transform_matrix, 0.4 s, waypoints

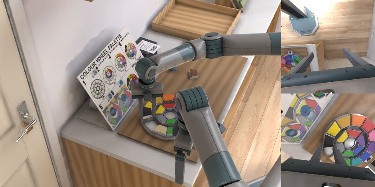R 688 62 68, 0 0 -100, -90 -44 0, 40. L 404 446 334, 0 0 -100, 0 100 0, 128. Base. Camera 236 1160 1302, 29 -67 -68, -93 -38 -3
right matrix: 0.439 -0.899 -0.001 0.688 -0.899 -0.439 0.001 0.062 -0.001 0.000 -1.000 0.068; gripper: 0.040
left matrix: -1.000 -0.001 -0.001 0.404 -0.001 1.000 0.000 0.446 0.001 0.000 -1.000 0.334; gripper: 0.128
base: 0.000 0.000 0.000

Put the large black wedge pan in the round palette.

right matrix: 0.438 -0.899 0.001 0.688 -0.899 -0.438 0.001 0.064 0.000 -0.002 -1.000 0.062; gripper: 0.031
left matrix: -1.000 -0.001 -0.002 0.404 -0.001 1.000 -0.001 0.447 0.002 -0.001 -1.000 0.333
